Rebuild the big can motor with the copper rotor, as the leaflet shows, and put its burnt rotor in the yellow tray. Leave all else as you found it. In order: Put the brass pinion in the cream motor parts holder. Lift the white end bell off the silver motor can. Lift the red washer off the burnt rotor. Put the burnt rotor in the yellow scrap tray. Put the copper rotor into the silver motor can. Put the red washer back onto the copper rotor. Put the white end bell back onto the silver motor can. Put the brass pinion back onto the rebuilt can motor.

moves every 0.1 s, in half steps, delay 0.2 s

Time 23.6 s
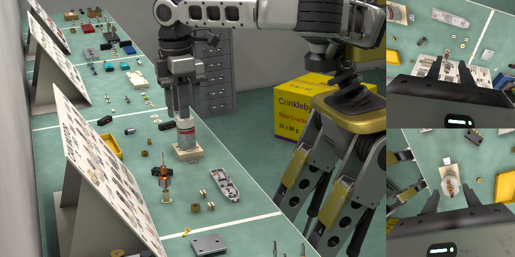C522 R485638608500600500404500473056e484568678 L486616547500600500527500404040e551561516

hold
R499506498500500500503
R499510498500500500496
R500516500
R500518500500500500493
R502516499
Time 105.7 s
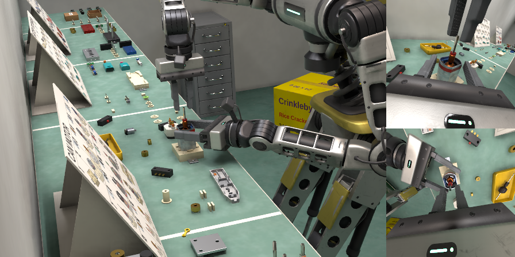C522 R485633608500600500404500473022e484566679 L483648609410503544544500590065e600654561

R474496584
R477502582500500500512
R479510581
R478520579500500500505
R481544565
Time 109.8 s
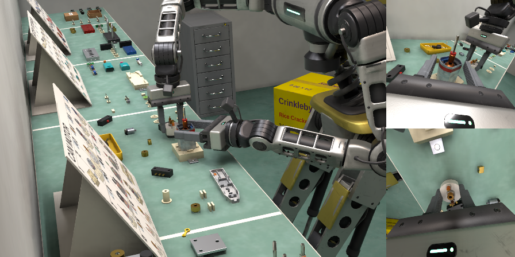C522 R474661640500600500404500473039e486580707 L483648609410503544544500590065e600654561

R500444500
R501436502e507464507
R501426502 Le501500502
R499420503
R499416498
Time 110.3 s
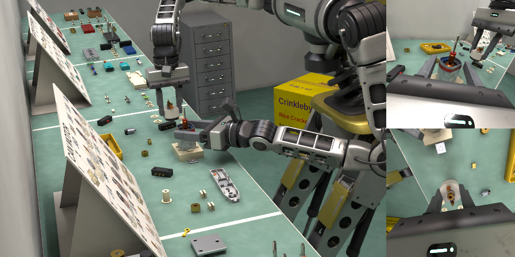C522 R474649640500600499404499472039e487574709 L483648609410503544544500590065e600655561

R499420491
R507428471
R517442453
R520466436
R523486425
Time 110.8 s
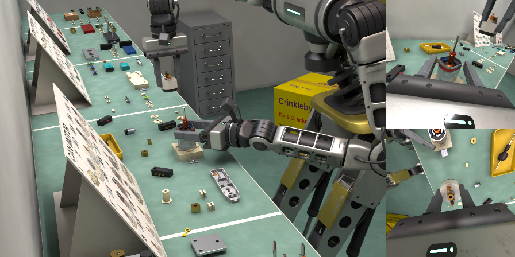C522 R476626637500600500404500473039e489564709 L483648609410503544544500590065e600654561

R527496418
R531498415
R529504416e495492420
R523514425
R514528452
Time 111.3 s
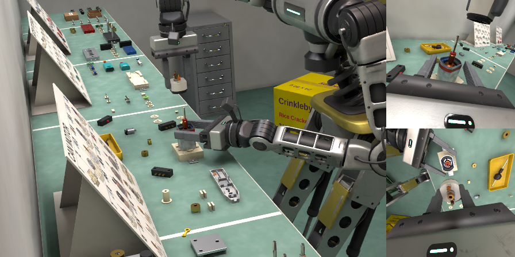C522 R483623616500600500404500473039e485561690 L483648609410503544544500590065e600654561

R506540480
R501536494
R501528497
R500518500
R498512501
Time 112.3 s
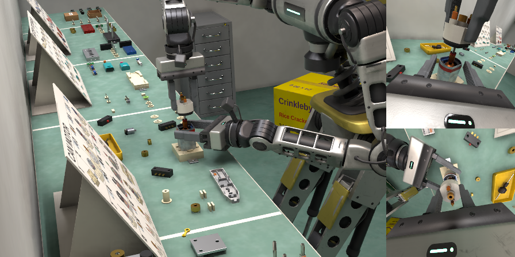C522 R485634607500600500404500473039e484565678 L483648609410503544544500590065e600654561

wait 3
R500500500
R500502500
R498506501
R498508501
R498508501
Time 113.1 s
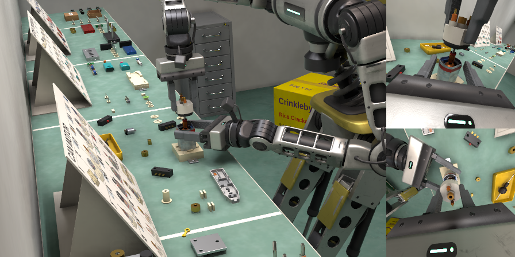C522 R485634607500600500404500473039e484566678 L483648609410503544544500590065e600654561

R500508500
R500508500
R500508500
R500508500
R500506500
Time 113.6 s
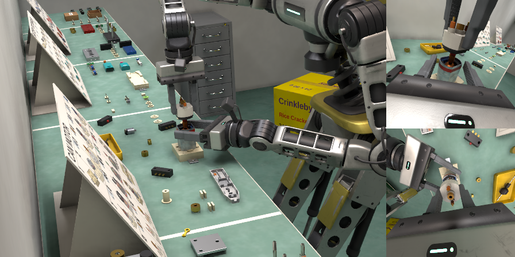C522 R485637607500600500404500473039e484567678 L483648609410503544544500590065e600654561

hold
hold
hold
R501502502
hold
R502504499
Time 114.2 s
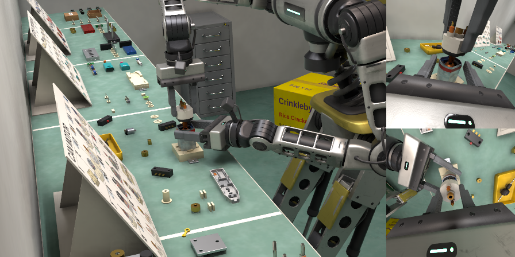C522 R485638607500600500404500473039e484568678 L483648609410503544544500590065e600654561

R502504499
R502504499
R501504502
R500506500
R498508501
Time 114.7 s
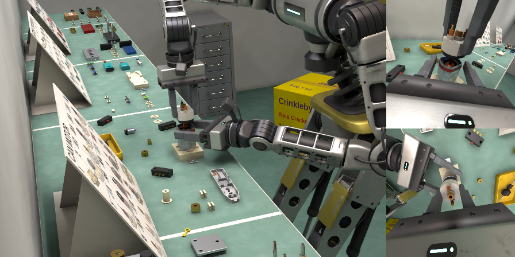C522 R485639607500600500404500473039e484568678 L483648609410503544544500590065e600654561

R500508500
R500506500
R502506499
R500508500
R500508500
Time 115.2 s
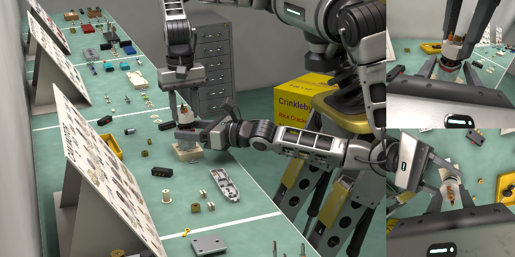C522 R485641607500600500404500473039e483569678 L483648609410503544544500590065e600654561

hold
R500502500
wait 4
R502502499
R501502497
hold
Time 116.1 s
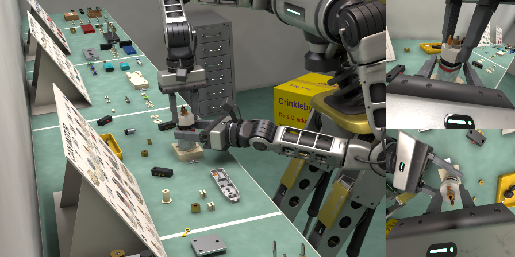C522 R485642607500600500404500473039e483570677 L483648609410503544544500590065e600654561

hold
R500500500
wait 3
R498500501
hold
R498500501
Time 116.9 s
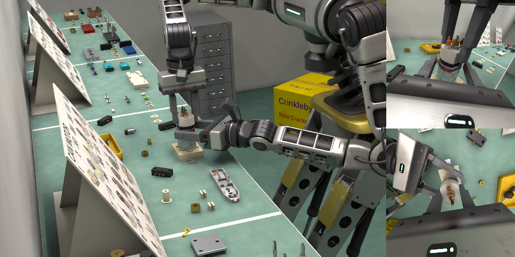C522 R485643607500600500404500473039e483570677 L483648609410503544544500590065e600654561

hold
hold
R498500501
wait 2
R500502500
hold
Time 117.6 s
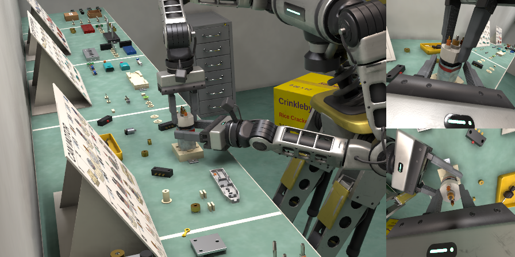C522 R485643607500600500404500473039e483570677 L483648609410503544544500590065e600654561

R500502500
R500502500
R502504499
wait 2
R500504500
R500502500
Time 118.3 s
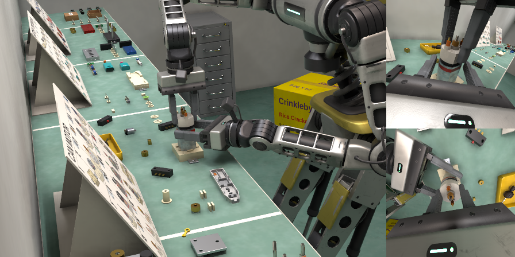C522 R485643607500600500404500473039e483570677 L483648609410503544544500590065e600654561

hold
hold
hold
R502502499
hold
R503502501
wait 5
R500502500
hold
R500504500
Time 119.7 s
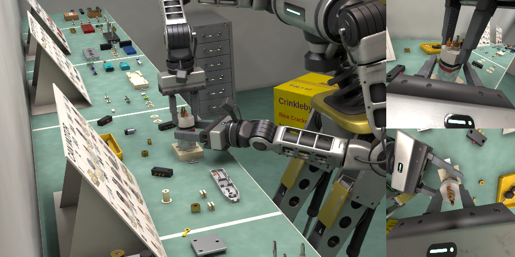C522 R485643607500600500404500473039e483570677 L483648609410503544544500590065e600654561

hold
R500502500
hold
R501502502
R500504500
hold
R500506500
R500508500
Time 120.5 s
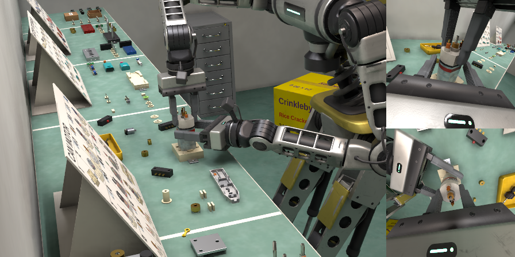C522 R485644607500600500404500473039e483571677 L483648609410503544544500590065e600654561

R500510500
R500510500
hold
R500512500
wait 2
R500510500
R500506500
R501502502
R503498501
R502496499
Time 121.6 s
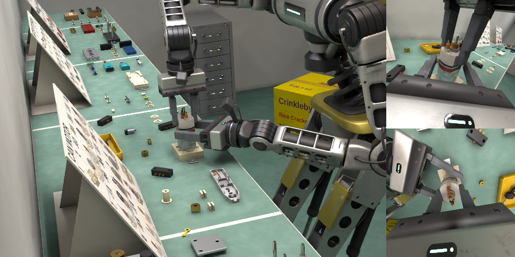C522 R485644607500600500404500473039e483571677 L483648609410503544544500590065e600654561

R500492500
R500490500
R500492500
hold
hold
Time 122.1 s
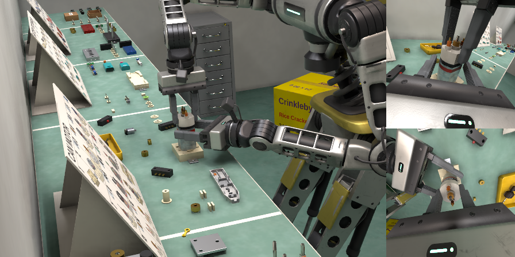C522 R485643607500600500404500473039e483570677 L483648609410503544544500590065e600654561

hold
R500498500
R500494500
R500490500
R500488500
R501490497
R501494497
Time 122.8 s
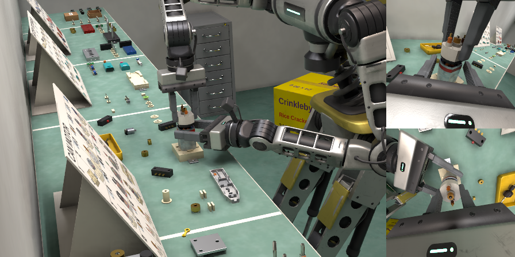C522 R485641607500600500404500473039e483570678 L483648609410503544544500590065e600654561

R502498499
R502502499
R500506500
R500508500
R500508500
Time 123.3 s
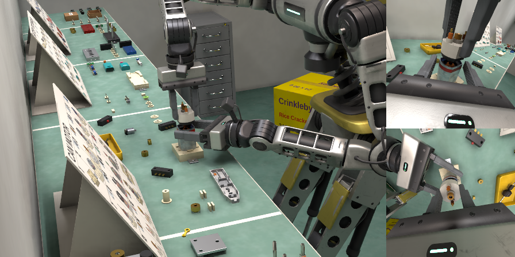C522 R485640607500600500404500473039e483569677 L483648609410503544544500590065e600654561

R500506500
R500506500
hold
R500502500
hold
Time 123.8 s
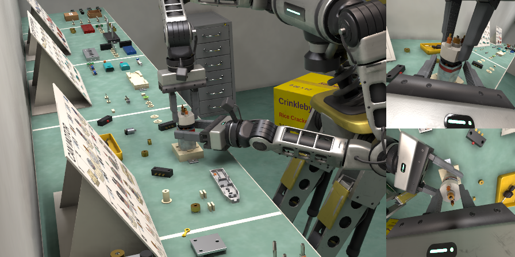C522 R485642607500600500404500473039e483570677 L483648609410503544544500590065e600654561

hold
hold
R498502501
R499502503
R499504503
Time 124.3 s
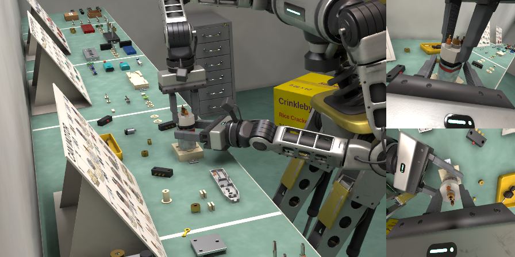C522 R485642607500600500404500473039e483570677 L483648609410503544544500590065e600654561

R500504500
R500504500
R500504500
hold
hold
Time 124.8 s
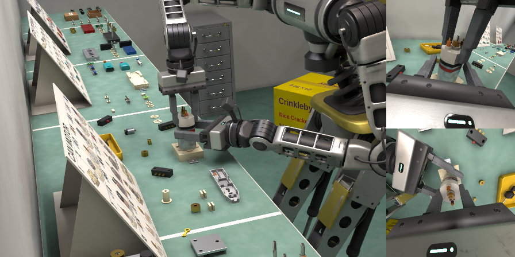C522 R485643607500600500404500473039e483571677 L483648609410503544544500590065e600654561

R498502501
R498500501
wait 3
R500502500
hold
R500504500
hold
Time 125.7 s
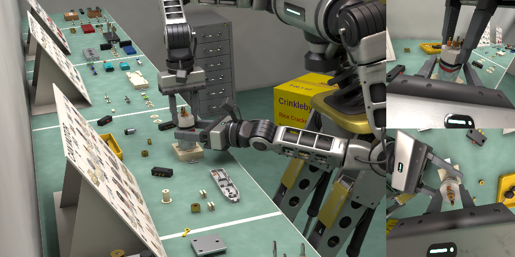C522 R485643607500600500404500473039e483571677 L483648608410503544544500590065e600654561

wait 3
R502500499
R502502499
R500504500
R500506500
R498508501
R498512501
R498514501
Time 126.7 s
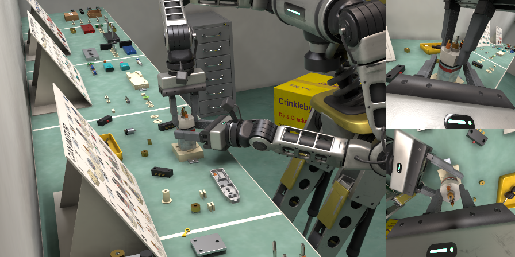C522 R485644607500600500404500473039e483571677 L483648609410503544544500590065e600654561

R500516500e501500494
R500518500
R500520500
R500522500
hold
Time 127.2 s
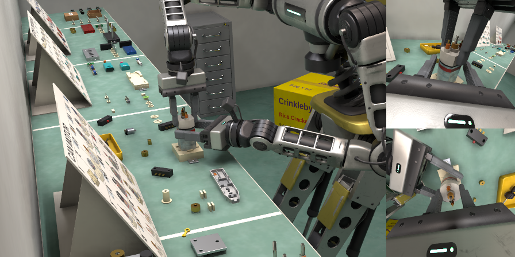C522 R485644607499600500404499473039e483570677 L483648609410503544544500590065e600655561

hold
R502518499
R502512499
R501506497
R501502497
R501500497
R502498499
hold
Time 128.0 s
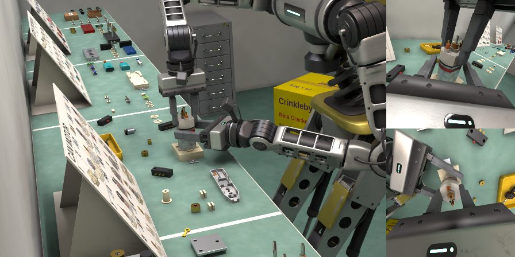C522 R485644607500600500404500473039e483570677 L483648609410503544544500590065e600655561

hold
R502498499
R502498499
hold
hold
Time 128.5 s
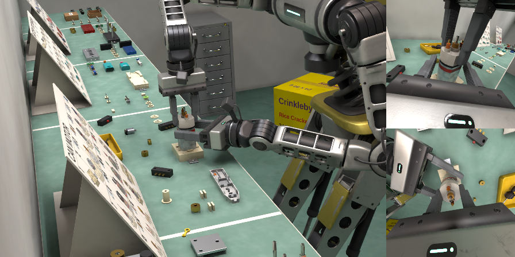C522 R485644607500600500404500473039e483570677 L483648609410503544544500590065e600655561

hold
R500494500
R500490500
R500486500
R501484502
R499482503
R499484503
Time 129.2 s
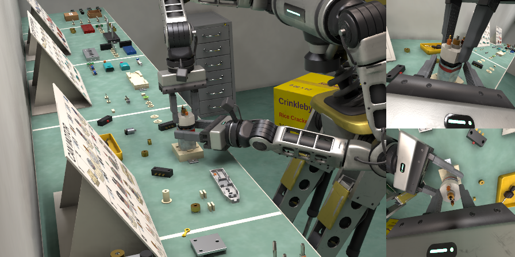C522 R485642607500600500404500473039e484569677 L483648609410503544544500590065e600655561

R498486501
R499490498
R499498498
R499504498
R499508498
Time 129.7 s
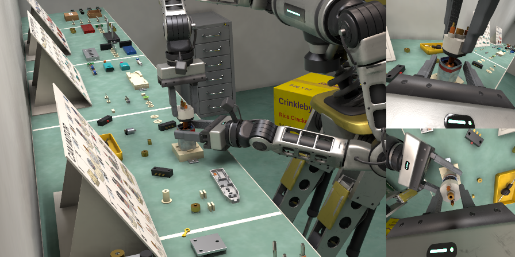C522 R485638607500600500404500473039e484567678 L483648609410503544544500590065e600655561

R500512500
R498514501
R498512501
R498510501
R499508503
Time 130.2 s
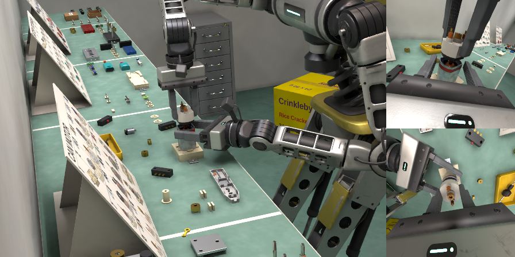C522 R485640607500600500404500473039e484569677 L483648609410503544544500590065e600655561

R501506502
R500504500
hold
R500502500
hold
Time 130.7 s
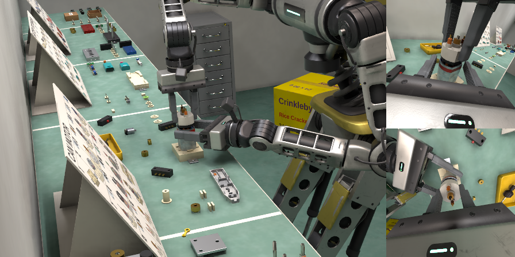C522 R485642607500600500404500473039e483570677 L483648609410503544544500590065e600655561

hold
hold
R502502499
hold
R502504499
hold
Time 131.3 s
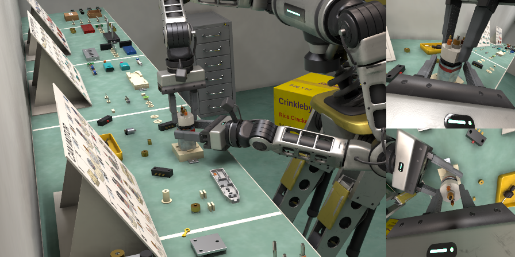C522 R485643607500600500404500473039e483570677 L483648609410503544544500590065e600655561

R500504500
hold
R499502498
hold
R500500500
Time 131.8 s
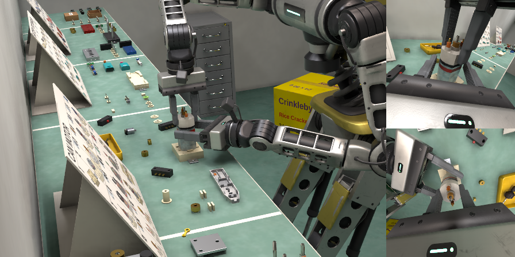C522 R485643607500600500404500473039e483570677 L483648609410503544544500590065e600655561

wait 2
R500502500
R500504500
R500506500
R501506502
R500508500
R500510500
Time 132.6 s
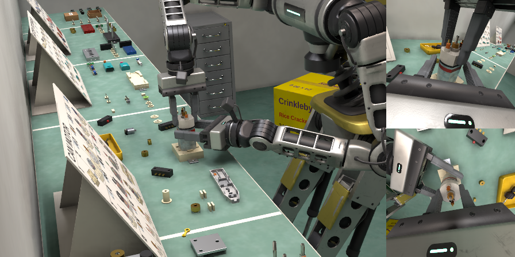C522 R485644607500600500404500473039e483571677 L483648609410503544544500590065e600655561

hold
R500510500
hold
hold
R500508500
R500506500
R500504500
R500502500
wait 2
R500502500500500500514
R500502500500500500508
hold
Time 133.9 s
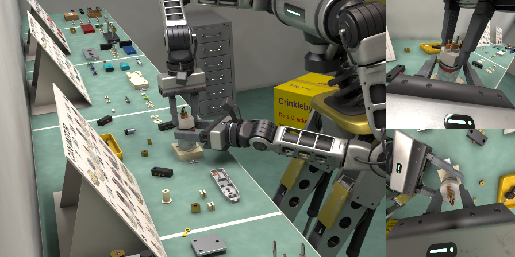C522 R485644607500600500404500473039e483571677 L483648609410503544544500590065e600655561

hold
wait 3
R501502502
hold
R501504502
R500504500
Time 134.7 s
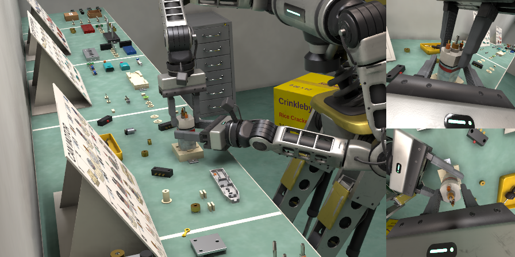C522 R485645607500600500404500473047e483571677 L483648609410503544544500590065e600655561

R500504500
hold
hold
hold
R499500498500500500496
R498500497500500500460
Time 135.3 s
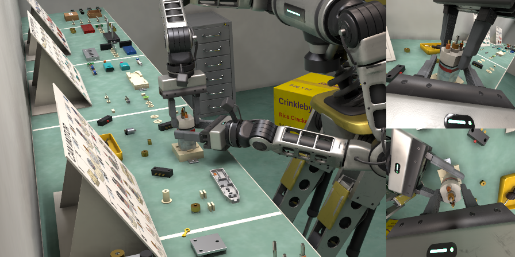C522 R485645607500600500404500473047e483571677 L483648609410503544544500590065e600655561

R499500498500500500460
R501500497500500500490
R501500497500500500490
R499500498500500500490
hold
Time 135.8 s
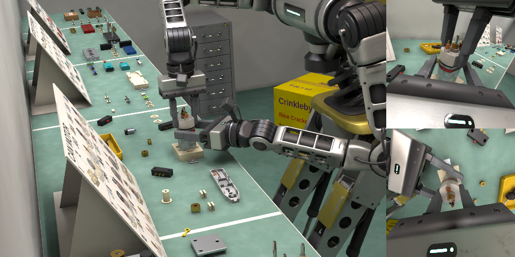C522 R485645607500600500404500473039e483571677 L483648609410503544544500590065e600655561

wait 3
R500498500
hold
R500496500
hold
R500498500
hold
hold
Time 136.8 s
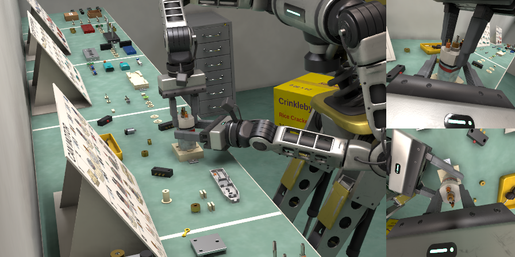C522 R485645607500600500404500473039e483571677 L483648609410503544544500590065e600655561

hold
R500502500
R499504498
hold
R500504500500500500515
R500504500500500500505
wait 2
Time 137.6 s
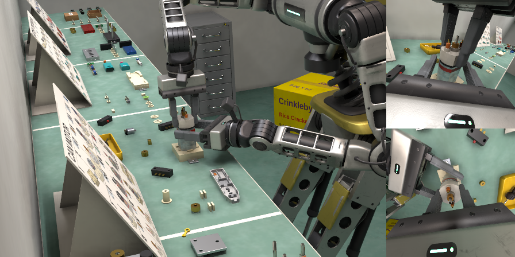C522 R485645607500600500404500473053e483571677 L483648609410503544544500590065e600655561

hold
hold
R500502500
hold
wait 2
R500498500500500500497
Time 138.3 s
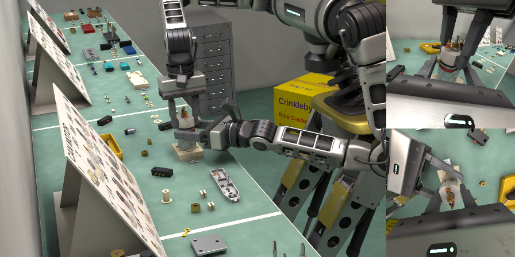C522 R485646607500600500404500473044e483572677 L483648609410503544544500590065e600655561

R500498500500500500496
R500498500
R500498500500500500497
hold
hold
R500500500500500500496
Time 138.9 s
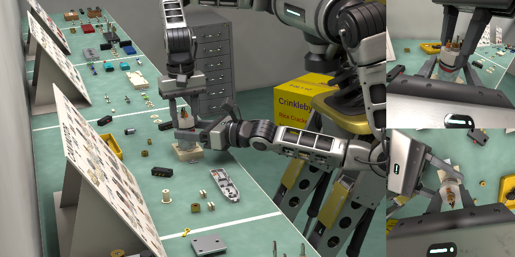C522 R485645607500600500404500473040e483571677 L483648609410503544544500590065e600655561

R500500500500500500509
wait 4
R500496500
R502492499
R502488499
R502488499
R501488502
R501488502
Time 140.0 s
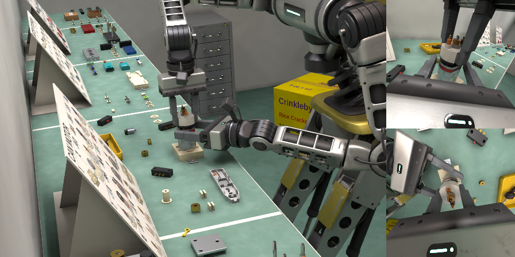C522 R485644607500600500404500473040e483571677 L483648609410503544544500590065e600655561

R498488501
R498490501
hold
hold
R499500498
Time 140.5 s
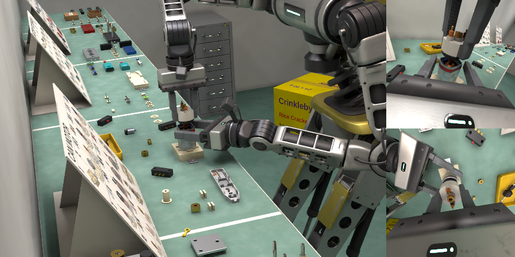C522 R485641607500600500404500473040e484569677 L483648609410503544544500590065e600655561

hold
R500500500
R500500500500500500490
R500502500
R500506500
R500512500
R500514500
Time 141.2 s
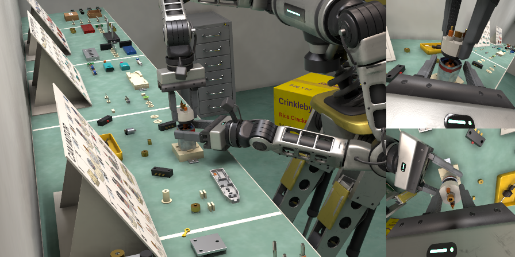C522 R485641607500600500404500473040e484569677 L483648609410503544544500590065e600655561

R500514500
R500512500
R502508499
R502504499
hold
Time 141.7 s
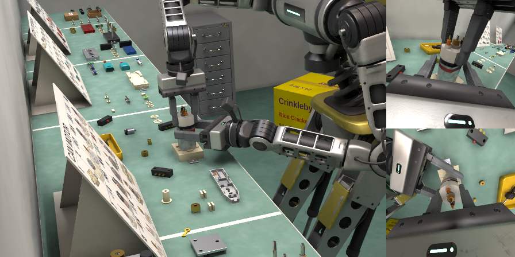C522 R485645607500600500404500473039e483571677 L483648609410503544544500590065e600655561

hold
hold
R501500502
R499500503
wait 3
R500502500
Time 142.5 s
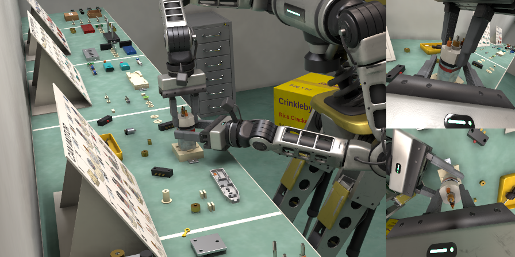C522 R485645607500600500404500473039e483571677 L483648609410503544544500590065e600655561

hold
hold
hold
hold
R500500500
hold
hold
R500502500
R499504498
hold
hold
R500502500
R500500500
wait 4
R500502500
R500504500
hold
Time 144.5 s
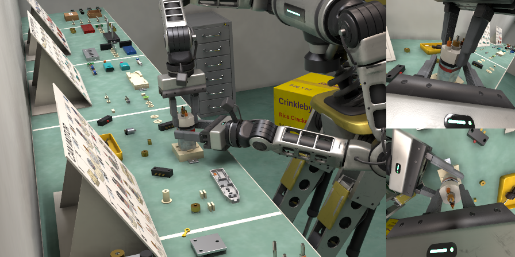C522 R485645607500600500404500473039e483571677 L483648609410503544544500590065e600655561

hold
R499502498
hold
R499500498
hold
R499502498
R499504498
hold
R502502499
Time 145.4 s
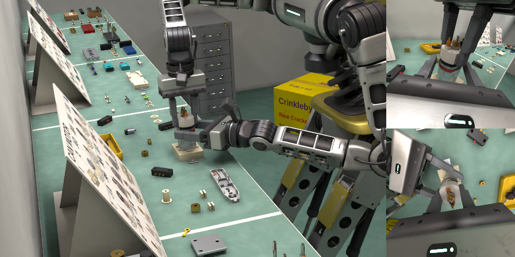C522 R485645607500600500404500473039e483572677 L483648609410503544544500590065e600655561

hold
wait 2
R499502498
hold
R501504497
hold
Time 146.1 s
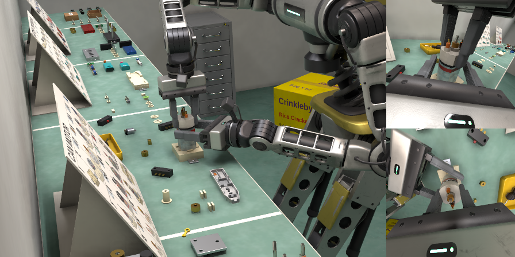C522 R485646607500600500404500473039e483572676 L483648609410503544544500590065e600655561

hold
R499506498
R500508500
R500512500
R500514500
R502516499
R500518500
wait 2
